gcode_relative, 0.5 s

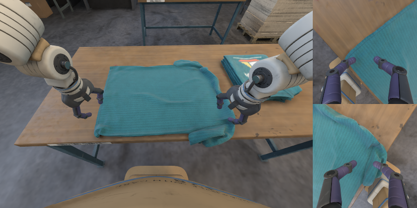R 330 -258 110, 23 -12 -97, -87 -47 -14, 40, tips 0 -28 146, 0 28 147. L 352 235 111, 19 7 -98, 85 -51 13, 44, tips 0 30 146, 0 -30 147. Base. Head 0 54. Camera 102 0 480, 59 0 -81, 0 -100 0

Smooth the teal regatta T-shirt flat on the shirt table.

T1 G91 G1 X-38.9 Y23.0 Z-18.8 A4.0 B6.0 C-12.8 S39.6
T2 G91 G1 X-29.6 Y-0.3 Z-18.2 A-2.7 B5.4 C15.6 S43.9
